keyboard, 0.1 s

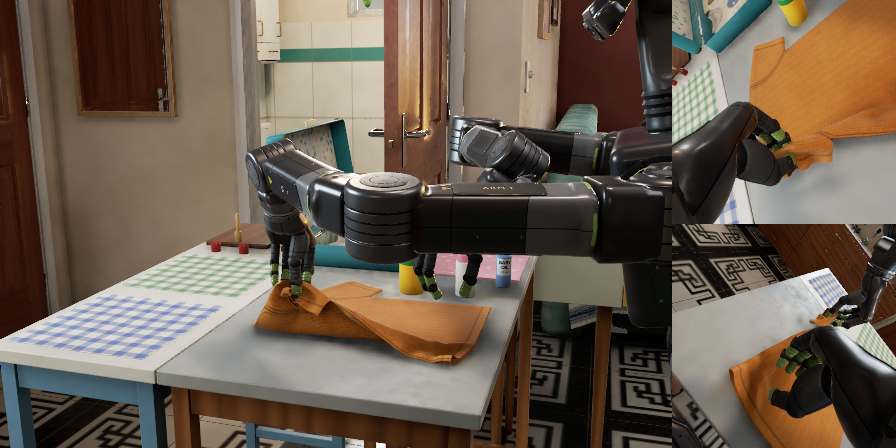R 170 354 1112, 0 100 -1, -100 0 -5, 28, tips 15 26 124, 22 68 125, 4 68 125, -12 69 122, -28 71 109. L -70 376 1193, -6 97 -23, -24 -24 -94, 2, tips 16 -39 123, 22 -55 125, 4 -57 124, -12 -52 122, -28 -53 109. Base. Camera 460, 0 22 98, 100 2 0

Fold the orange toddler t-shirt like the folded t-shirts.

R> z23 thumb 0 -2 0 index 0 2 0 middle 0 2 0 ring 0 2 0 little 0 1 0 L> d2 w7 k1 e1 x2
